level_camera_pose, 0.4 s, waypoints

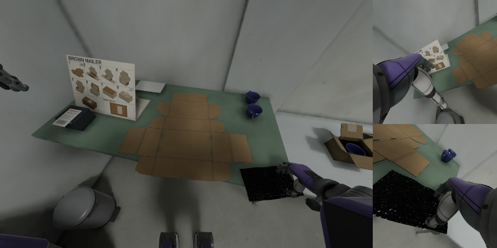R 390 528 140, 0 100 1, 7 -1 100, 64, tips 15 5 124, 21 85 125, 4 83 125, -12 83 122. L -345 147 164, 0 100 0, 0 0 -100, 96, tips 15 12 123, 21 -106 124, 4 -106 125, -13 -107 122. Base. Head 0 51. Camera 1370, 0 77 63, 100 0 0
R598632285500600501507499600064t500500500i500500500m500500500r500500500 L414537291500600500500500400096t500500500i500500500m500500500r500500500 B500500500 E500500

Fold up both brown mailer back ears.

R598617285500600501507499600063t500503501i500501500m500503500r500503500 E502499
